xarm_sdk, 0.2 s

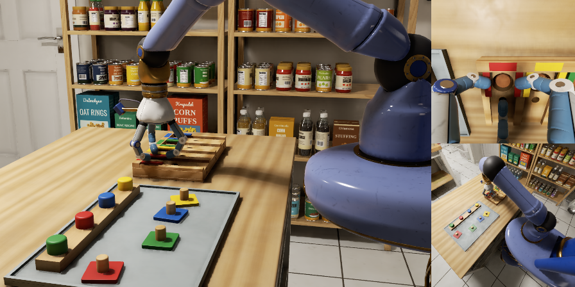R 581 -122 42, 0 0 -100, -50 -87 0, 46, tips 0 -31 132, 27 15 132, -27 15 132. Base. Camera 227 916 384, 19 -94 -27, -98 -20 0
arm.set_servo_cartesian([581.5, -122.1, 41.9, 179.8, -0.1, -29.8])
arm.set_gripper_position(275)
arm.move_thumb(0.0, -31.3, 132.3)
arm.move_index(26.6, 15.3, 132.4)
arm.move_middle(-27.0, 15.2, 132.2)
base.move(0.0, 0.0, 0.0)

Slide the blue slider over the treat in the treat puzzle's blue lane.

arm.set_servo_cartesian([581.6, -122.1, 59.1, 179.8, -0.1, -29.8])
arm.set_gripper_position(277)
arm.move_thumb(0.0, -31.5, 133.0)
arm.move_index(26.6, 15.5, 132.3)
arm.move_middle(-27.2, 15.2, 132.1)
